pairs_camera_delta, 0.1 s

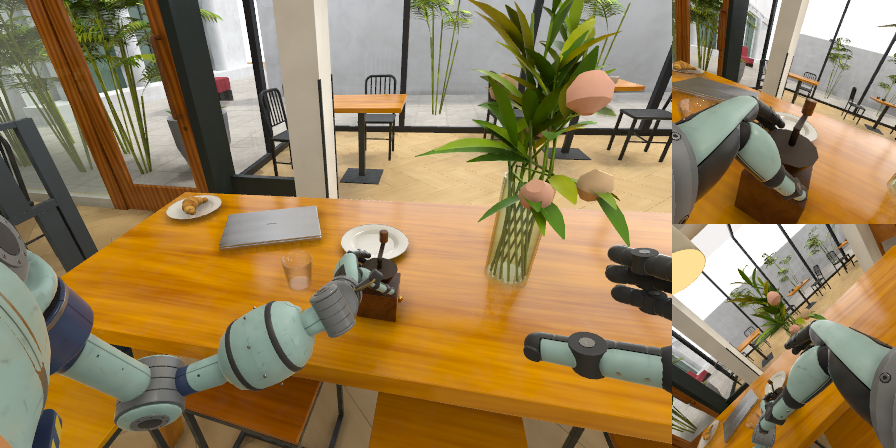R 166 49 213, -55 -15 82, 81 -35 48, 96, tips 15 -12 123, 21 106 124, 4 106 125, -13 107 122. L 90 108 725, 69 23 69, 45 61 -65, 90, tips 15 6 124, 21 -99 125, 4 -99 125, -13 -100 121. Camera 561, -5 -87 -50

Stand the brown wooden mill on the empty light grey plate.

R: position x=+0 y=+0 z=+0 rotation rx=+0.1 ry=+0.0 rz=+0.0 | L: position x=+1 y=+0 z=+2 thumb thumb_x=+0 thumb_y=+0 thumb_z=+0 index index_x=+0 index_y=-1 index_z=+0 middle middle_x=+0 middle_y=+0 middle_z=+0
